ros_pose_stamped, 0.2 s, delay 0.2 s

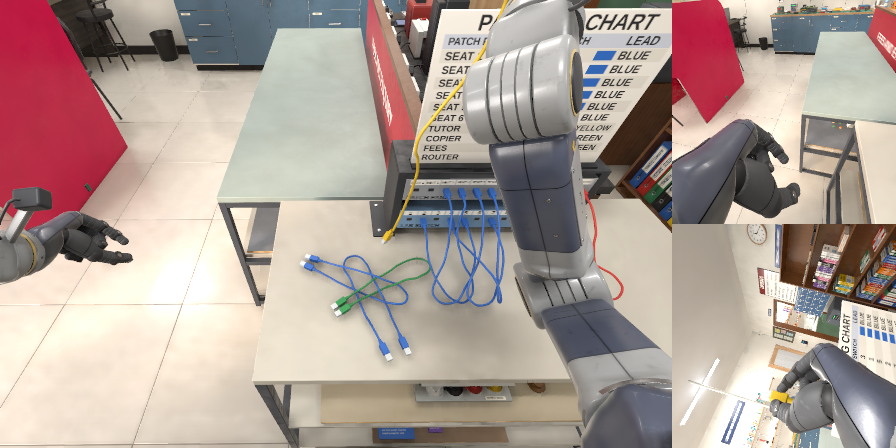R 556 -203 1479, 86 24 45, 30 -95 -7, 2, tips 16 35 124, 16 58 125, 7 45 62, -10 43 56, -22 42 50. L 456 362 1063, 28 -45 -85, -85 -53 0, 15, tips 15 -26 124, 15 -69 125, 7 -43 74, -10 -40 66, -22 -39 60. Base. Head 0 47. Camera 112 -3 1493, 68 0 -73, 0 -100 0
right_pose: {position: {x: 0.5558, y: -0.2029, z: 1.4786}, orientation: {x: -0.522, y: -0.053, z: -0.838, w: 0.149}}
right_gripper: {position: 0.0018}
right_thumb: {thumb_x: 0.0164, thumb_y: 0.0348, thumb_z: 0.1243}
right_index: {index_x: 0.0158, index_y: 0.0581, index_z: 0.1255}
right_middle: {middle_x: 0.0066, middle_y: 0.0451, middle_z: 0.0622}
right_ring: {ring_x: -0.0100, ring_y: 0.0430, ring_z: 0.0559}
right_little: {little_x: -0.0219, little_y: 0.0420, little_z: 0.0505}
left_pose: {position: {x: 0.4564, y: 0.3622, z: 1.0628}, orientation: {x: 0.840, y: -0.466, z: 0.241, w: 0.136}}
left_gripper: {position: 0.0150}
left_thumb: {thumb_x: 0.0151, thumb_y: -0.0258, thumb_z: 0.1238}
left_index: {index_x: 0.0154, index_y: -0.0685, index_z: 0.1253}
left_middle: {middle_x: 0.0065, middle_y: -0.0431, middle_z: 0.0745}
left_ring: {ring_x: -0.0097, ring_y: -0.0405, ring_z: 0.0662}
left_little: {little_x: -0.0215, little_y: -0.0389, little_z: 0.0597}
base: {forward: 0.0000, left: 0.0000, turn_left: 0.000}
head: {pan: -0.001, tilt: 0.820}

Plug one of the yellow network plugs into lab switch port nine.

right_pose: {position: {x: 0.5566, y: -0.2029, z: 1.4784}, orientation: {x: -0.523, y: -0.054, z: -0.838, w: 0.149}}
right_gripper: {position: 0.0004}
right_thumb: {thumb_x: 0.0171, thumb_y: 0.0489, thumb_z: 0.1197}
right_index: {index_x: 0.0182, index_y: 0.0435, index_z: 0.1200}
right_middle: {middle_x: 0.0065, middle_y: 0.0450, middle_z: 0.0619}
right_ring: {ring_x: -0.0103, ring_y: 0.0424, ring_z: 0.0562}
right_little: {little_x: -0.0214, little_y: 0.0416, little_z: 0.0508}
left_pose: {position: {x: 0.4568, y: 0.3622, z: 1.0627}, orientation: {x: 0.840, y: -0.466, z: 0.241, w: 0.137}}
left_gripper: {position: 0.0147}
left_thumb: {thumb_x: 0.0153, thumb_y: -0.0257, thumb_z: 0.1239}
left_index: {index_x: 0.0153, index_y: -0.0685, index_z: 0.1253}
left_middle: {middle_x: 0.0065, middle_y: -0.0432, middle_z: 0.0746}
left_ring: {ring_x: -0.0098, ring_y: -0.0405, ring_z: 0.0656}
left_little: {little_x: -0.0214, little_y: -0.0389, little_z: 0.0598}
base: {forward: -0.0079, left: -0.0566, turn_left: 0.000}
head: {pan: -0.004, tilt: 0.819}
